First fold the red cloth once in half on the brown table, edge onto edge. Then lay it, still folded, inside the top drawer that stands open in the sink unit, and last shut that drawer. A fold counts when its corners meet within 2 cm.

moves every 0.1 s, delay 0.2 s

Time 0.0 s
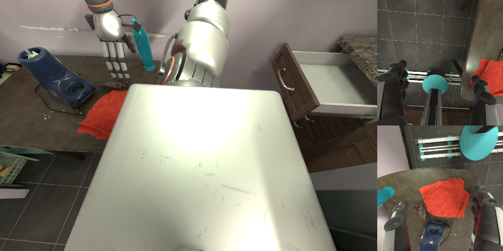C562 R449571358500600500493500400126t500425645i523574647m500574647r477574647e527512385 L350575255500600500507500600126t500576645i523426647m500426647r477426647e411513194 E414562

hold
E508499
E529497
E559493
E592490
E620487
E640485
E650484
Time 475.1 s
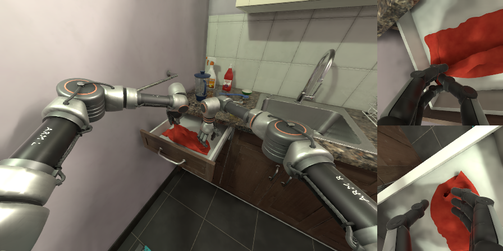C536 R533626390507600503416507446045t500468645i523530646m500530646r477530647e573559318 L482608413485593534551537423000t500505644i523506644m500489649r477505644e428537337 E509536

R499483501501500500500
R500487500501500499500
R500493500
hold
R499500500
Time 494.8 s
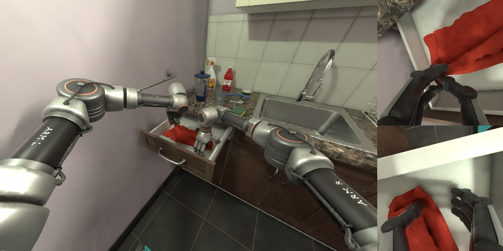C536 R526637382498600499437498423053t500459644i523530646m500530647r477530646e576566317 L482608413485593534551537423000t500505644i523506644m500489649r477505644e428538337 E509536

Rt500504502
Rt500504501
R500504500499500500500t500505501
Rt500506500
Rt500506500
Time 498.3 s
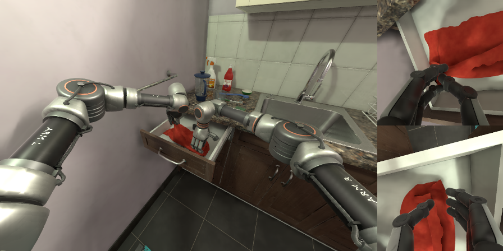C536 R521626377500600500437500423026t500477645i523521647m500521646r477522646e578560317 L482608413485593534551537423000t500505644i523506644m500489649r477505644e428538337 E509536

hold
R501500502500508499500t500499500i500501500m500501500r500501500
R502500504500516499500
R502500506500522500500i500501500
R503500508500526500500
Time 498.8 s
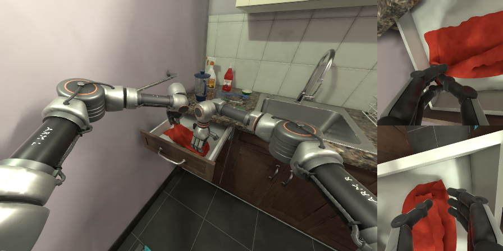C536 R522626378500600500431500428030t500476645i523523647m500523647r477523646e577560317 L482608413485593534551537423000t500505644i523506644m500489649r477505644e428538337 E509536

R504499509500529500500
R504499509500531500500
R504500510501532500500
R504500510501532500500
R505501509500532500500
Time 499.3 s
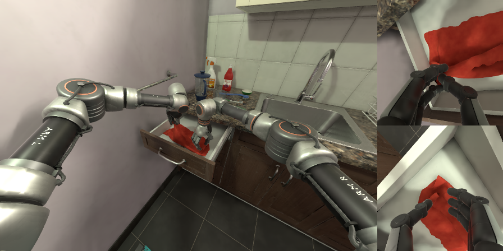C536 R524626383500600500404500473031t500475645i523523647m500523647r477523646e574560318 L482608413485593534551537423000t500505644i523506644m500489649r477505644e428538337 E509536

R505502508500532500500
R506504508501532501500
R506505508501532501500
R507506507501532501500
R506507506501531501500
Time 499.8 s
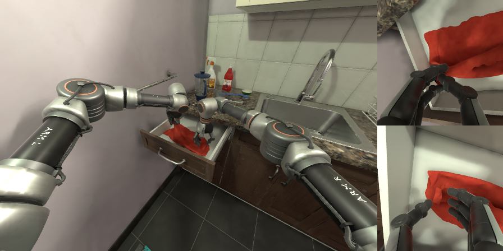C536 R527627388499600500406499534031t500475645i523523647m500523647r477523646e571561318 L482608413485593534551537423000t500505644i523506644m500489649r477505644e428538337 E509536

R506508506501530501500
R506507505501528501500
R505506505501524501500
R504505504501518501500
R502503502501510501500
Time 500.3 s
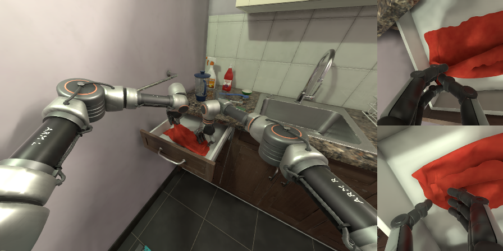C536 R530631391498600502435497576031t500475645i523523647m500523647r477523646e571563317 L482608413485593534551537423000t500505644i523506644m500489649r477505644e428538337 E509536

hold
Re501495500
hold
hold
hold
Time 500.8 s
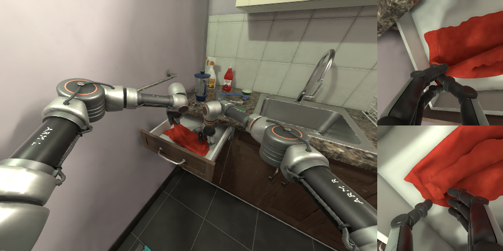C536 R531632392498600504449496586031t500475645i523523647m500523647r477523646e572563317 L482608413485593534551537423000t500505644i523506644m500489649r477505644e428538337 E509536

hold
hold
R497499496500498499500t500502500i500498500m500498500r500498500
R494498491499495499500t500504499i500497499
R491499486499491499500t500502500i500498500
R489500483499488499500t500505499i500497500m500497500r500498500
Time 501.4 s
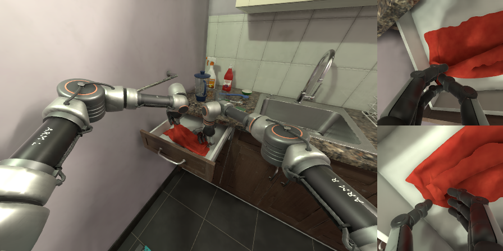C536 R529632390498600503446496584028t500476645i523522647m500522647r477522646e573562317 L482608413485593534551537423000t500505644i523506644m500489649r477505644e428538337 E509536

R490501485499489500500t500510497i500494499m500494499r500495499
R493502489499491500500t500499500i500500501m500499500r500499500
R497502494499495500500t500497501i500501500m500501500
Rr500502501e500505500
hold
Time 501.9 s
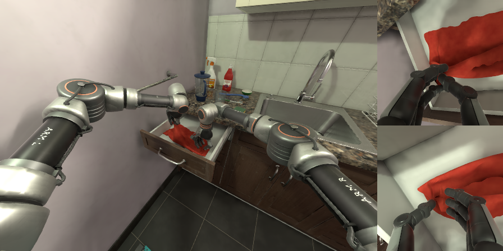C536 R525633383499600502433498574019t500482643i523519647m500519646r477519646e576562317 L482608413485593534551537423000t500505644i523506644m500489649r477505644e428538337 E509536

Ri500501500
hold
R500503500501500501500
R500507500
R500508500501500501500
R500507500
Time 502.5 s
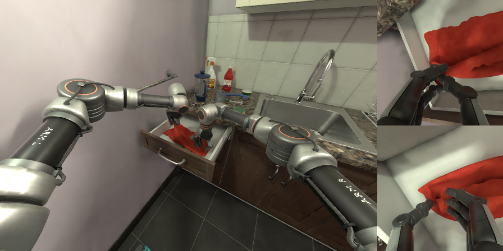C536 R525633383498600502432497574026t500477645i523521647m500521646r477521647e577563317 L482608413485593534551537423000t500505644i523506644m500489649r477505644e428538337 E509536

R500505500
hold
R500501500
hold
hold
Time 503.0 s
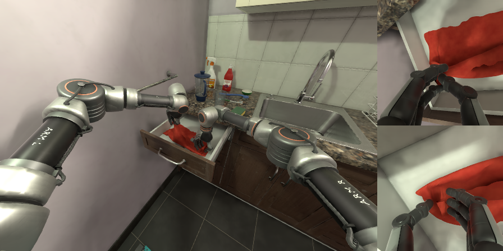C536 R525636383497600503432496574026t500477645i523521647m500521646r477521647e577565317 L482608413485593534551537423000t500505644i523506644m500489649r477505644e428538337 E509536

hold
Rt500505500i500495500m500495500r500494500
R499500501
Ri500495500
R499500501t500505500i500495500m500495500r500494500
R499500501t500504500i500495500m500495500r500494500
Rt500504500i500495500r500494500
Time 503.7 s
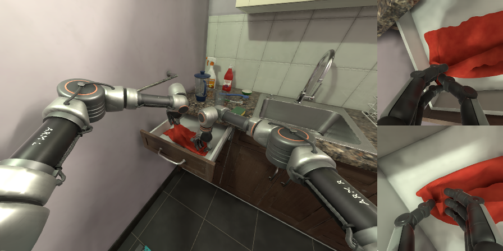C536 R525636383497600503432496574016t500482645i523515647m500516646r477515647e577565317 L482608413485593534551537423000t500505644i523506644m500489649r477505644e428538337 E509536

R499500501t500505500i500495500m500495500r500494500
Ri500495500m500495500r500494500
R499500501t500505500i500495500m500495500r500494499
Rt500505500i500495500m500495500r500494499
Rt500505500i500495500m500495500r500494500
